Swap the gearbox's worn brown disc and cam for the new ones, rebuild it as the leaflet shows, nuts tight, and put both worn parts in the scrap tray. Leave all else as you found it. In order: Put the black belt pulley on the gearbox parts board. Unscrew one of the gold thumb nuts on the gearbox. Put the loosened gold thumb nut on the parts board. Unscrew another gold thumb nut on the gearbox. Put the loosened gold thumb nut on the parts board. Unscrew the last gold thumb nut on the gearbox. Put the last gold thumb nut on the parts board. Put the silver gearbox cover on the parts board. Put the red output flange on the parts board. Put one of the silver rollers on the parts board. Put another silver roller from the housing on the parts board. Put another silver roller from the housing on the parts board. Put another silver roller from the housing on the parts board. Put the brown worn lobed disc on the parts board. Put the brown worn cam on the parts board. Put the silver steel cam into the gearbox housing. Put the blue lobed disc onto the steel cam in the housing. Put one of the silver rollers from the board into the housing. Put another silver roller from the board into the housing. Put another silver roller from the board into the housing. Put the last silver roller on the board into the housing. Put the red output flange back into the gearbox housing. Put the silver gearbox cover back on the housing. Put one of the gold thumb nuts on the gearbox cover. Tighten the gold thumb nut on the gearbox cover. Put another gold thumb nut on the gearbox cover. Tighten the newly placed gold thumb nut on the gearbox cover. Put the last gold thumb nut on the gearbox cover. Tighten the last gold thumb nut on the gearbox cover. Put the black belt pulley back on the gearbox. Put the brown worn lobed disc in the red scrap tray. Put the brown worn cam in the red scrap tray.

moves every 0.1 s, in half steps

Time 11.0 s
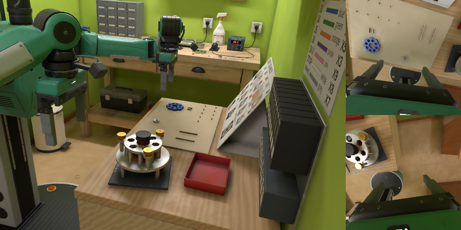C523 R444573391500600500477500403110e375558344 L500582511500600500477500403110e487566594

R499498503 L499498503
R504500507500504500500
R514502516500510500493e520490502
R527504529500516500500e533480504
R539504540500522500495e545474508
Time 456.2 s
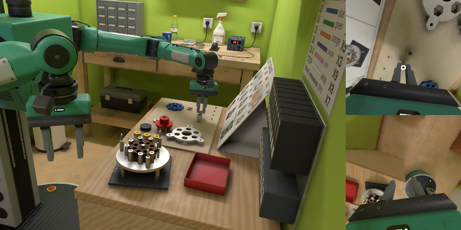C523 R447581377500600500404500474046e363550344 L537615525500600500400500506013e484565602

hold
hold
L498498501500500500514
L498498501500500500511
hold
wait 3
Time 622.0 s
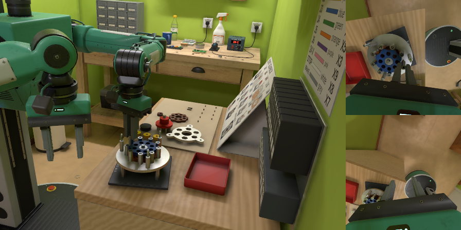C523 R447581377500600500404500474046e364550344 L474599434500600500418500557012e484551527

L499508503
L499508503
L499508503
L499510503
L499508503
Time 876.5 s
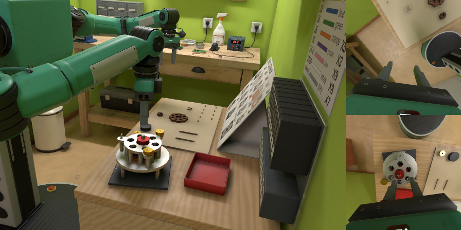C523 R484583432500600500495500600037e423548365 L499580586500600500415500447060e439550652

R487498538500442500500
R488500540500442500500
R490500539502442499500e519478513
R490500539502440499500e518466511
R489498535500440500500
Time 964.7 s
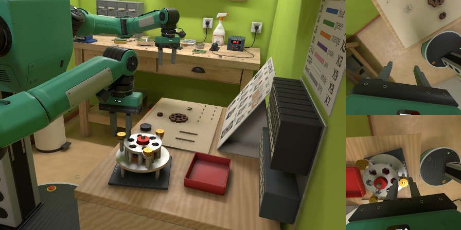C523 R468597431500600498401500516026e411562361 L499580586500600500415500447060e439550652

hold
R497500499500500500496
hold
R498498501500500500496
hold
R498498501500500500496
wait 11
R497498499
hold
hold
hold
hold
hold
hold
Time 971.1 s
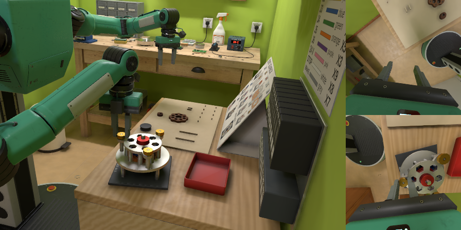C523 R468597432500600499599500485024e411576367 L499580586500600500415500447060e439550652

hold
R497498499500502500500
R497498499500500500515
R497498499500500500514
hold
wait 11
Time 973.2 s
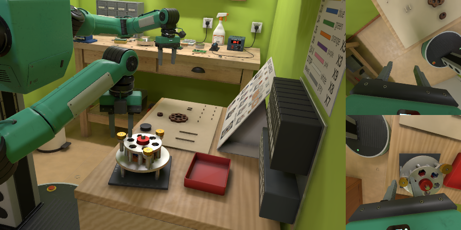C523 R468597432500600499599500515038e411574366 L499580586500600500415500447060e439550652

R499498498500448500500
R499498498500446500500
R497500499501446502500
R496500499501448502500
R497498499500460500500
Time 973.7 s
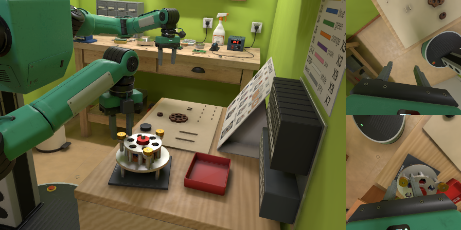C523 R468597431499600499580501559038e411572365 L499580586500600500415500447060e439550652

hold
hold
R497498499500500500500
hold
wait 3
R498500501500500500463
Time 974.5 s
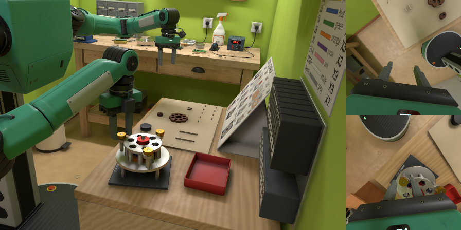C523 R468596431500600498575501566036e411571364 L499580586500600500415500447060e439550652

hold
hold
hold
hold
hold
hold
hold
hold
hold
hold
R497498499
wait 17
R497498499501504497500
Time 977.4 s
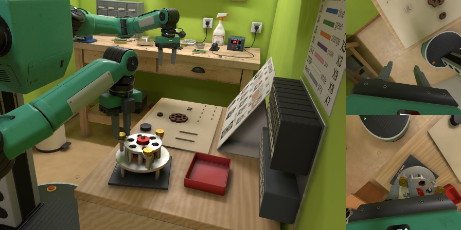C523 R468597431500600499575501566023e411571364 L499580586500600500415500447060e439550652

R497498499501512497500
R497498499500518500500
R497498499500522500500
R497498499500522500500
R497498499500522500500
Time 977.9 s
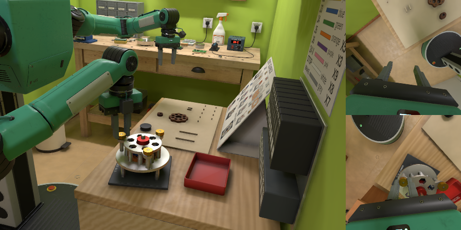C523 R468597431500600499584500554023e411572364 L499580586500600500415500447060e439550652

R497498499500518500500
R497498499500514500500
R497498499500510500500
R497498499500508500500
R497498499500508500500
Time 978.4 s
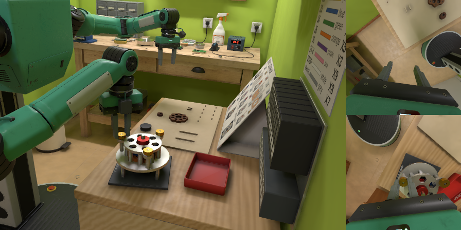C523 R468597431500600499589500545023e411573365 L499580586500600500415500447060e439550652

R497498499500510500500
R497498499500510500500
R497498499500508500500
R497498499500508500500
R497498499500498500500
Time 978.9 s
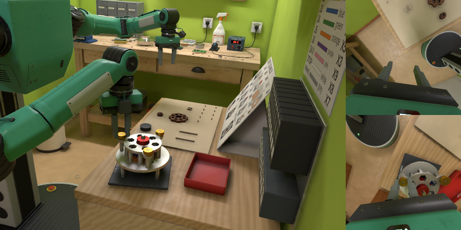C523 R468597431500600499592500540023e411573365 L499580586500600500415500447060e439550652

hold
hold
hold
hold
R497498499500498500514
hold
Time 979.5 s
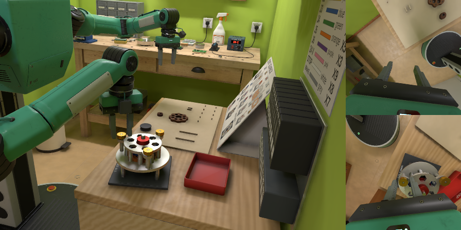C523 R468596431500600499591500542037e411573365 L499580586500600500415500447060e439550652

hold
hold
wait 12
R497484499e504480494
R498468501502498499504e508458487
R498456501502484499500e511438482
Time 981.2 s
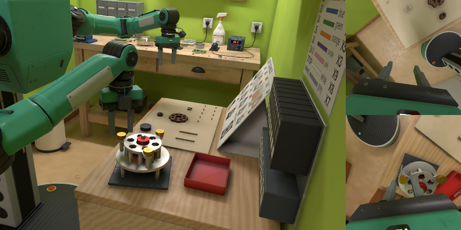C523 R468592432500600500590500544041e412568364 L499580586500600500415500447060e439549652

R498454501502468499500e510430480
R498458501502456499500e511426482
R500466506500450500500e511430488 Le503504497
R503476514500450500500e516438497
R504484524500448500505e521456506
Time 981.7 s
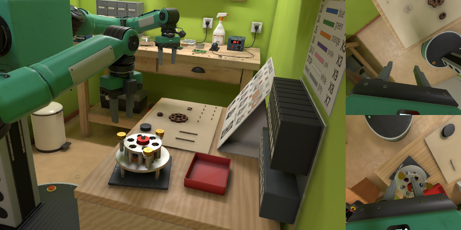C523 R468584433500600500568500574041e415550360 L499580586500600500415500447060e439550652

R504496530501448502500
R506498536502448499500
R506502536502448499500e532494521
R506500536500448500500e532474519 Le504502499
R506498538500450500500
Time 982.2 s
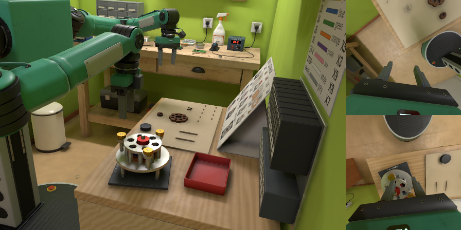C523 R470584443500600500521500598046e423546364 L499580586500600500415500447060e439551652

R506498538499450498500
R504502537500448500500
R505500534502448499505
R505500534502448499500e527496523
R506500536500448500500 Le503502497
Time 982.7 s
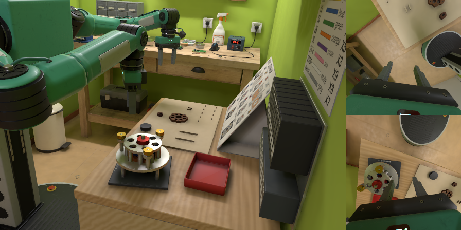C523 R472584453500600500474500596051e430545371 L499580586500600500415500447060e439550652

R506500538500450500500
R506500538502450499500
R506504536502448499500
R506502536499448498504
R506506536499448498500
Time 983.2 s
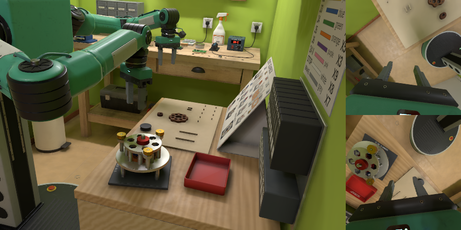C523 R475585464500600500432500574055e438544378 L499580586500600500415500447060e439549652

R506508538500448500500
R506508538500450500500
R504506539502450499500
R506506538502448499500
R506508538500448500500
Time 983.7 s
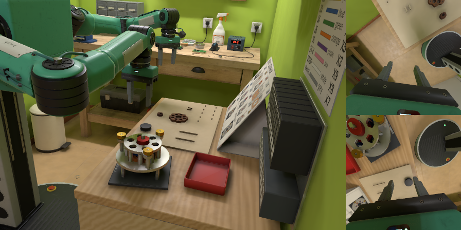C523 R477588474500600500406500534055e444545386 L499580586500600500415500447060e439549652

R506508538500448500500
R506506538500448500505
R506506538502448499500
R508508537502450499500
R508512535499450498500
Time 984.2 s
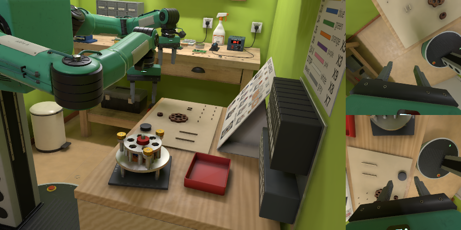C523 R480590484500600500401500488060e450545396 L499580586500600500415500447060e439549652

R507518534499448498500
R505536534500448500500
R504554532502452499500
R504564524502464499503
R501568515500480500500
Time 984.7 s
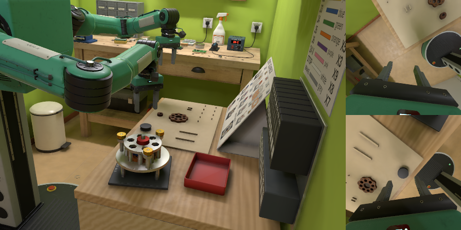C523 R481603492500600500414500450063e453550403 L499580586500600500415500447060e439549652

R499564504500492500495
R498554501
R497538497
R497524499
R497512499
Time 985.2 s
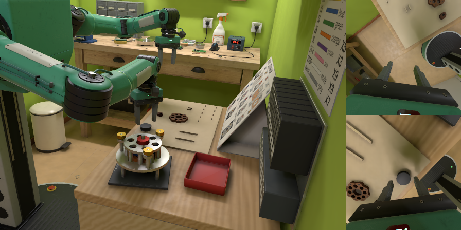C523 R481614493500600500415500448058e452556404 L499580586500600500415500447060e439549652

hold
hold
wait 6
R497504499
R497508499
R497510499
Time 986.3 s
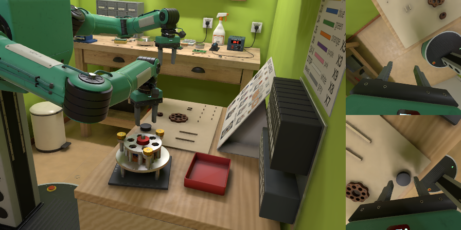C523 R481615493500600500415500448058e452557404 L499580586500600500415500447060e439549652

R499510498
R497510499
R497510499
R497510499
R497510499
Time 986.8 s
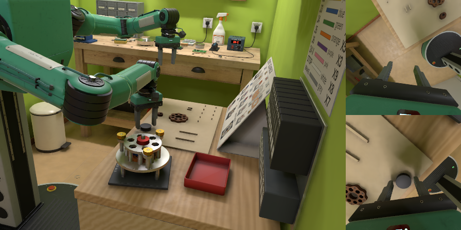C523 R481619493500600500415500448058e451559405 L499580586500600500415500447060e439549652

R497510499
R497510499
hold
hold
hold
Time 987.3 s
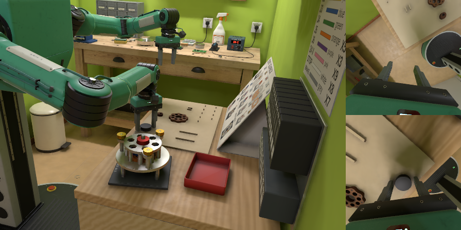C523 R481621493500600500415500448058e451560405 L499580586500600500415500447060e439549652

R497498499499498498492
hold
R497498499500500500492
hold
R499498498500500500492
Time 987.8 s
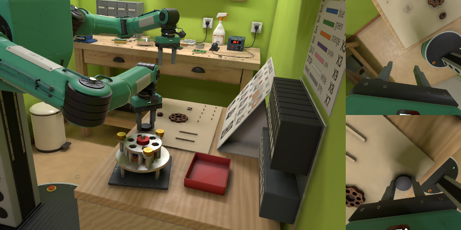C523 R481621493500600500415500448043e451560405 L499580586500600500415500447060e439549652

hold
R497498499
hold
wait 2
R497482499
R497462499
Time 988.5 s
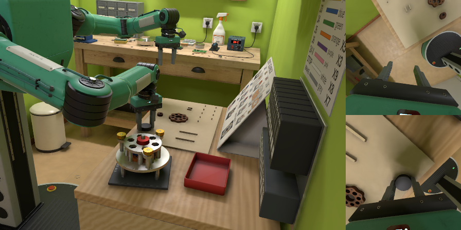C523 R481620493500600500415500447043e451559405 L499580586500600500415500447060e439549652

R499440496
R499428490
R499422479
R498424469
R498426463
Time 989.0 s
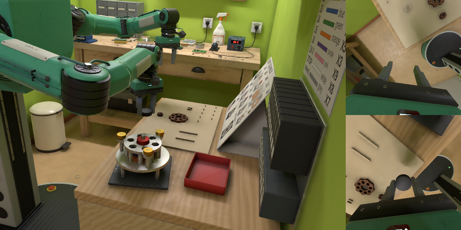C523 R481604490500600500415500448043e452550401 L499580586500600500415500447060e439549652

R499426460
R497428459
R497434454
R499454439
R500476424
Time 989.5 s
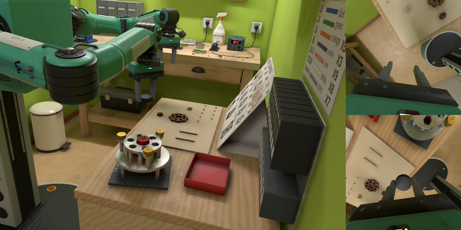C523 R481585477500600500415500447043e447541391 L499580586500600500415500447060e439549652

R502488417
R502492419
R501494420
R501494420
R500494418
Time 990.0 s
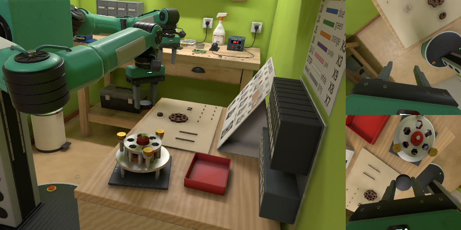C523 R482583458500600500415500447043e436540376 L499580586500600500415500447060e439549652

R502496417
R502496417
R502496417
R501498420
R500502424
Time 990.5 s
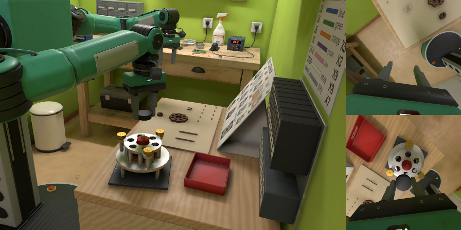C523 R483583434500600500415500447043e423540364 L499580586500600500415500447060e439549652

R500522449
R499540477
R498540494500500500500
R499526498
R498512501
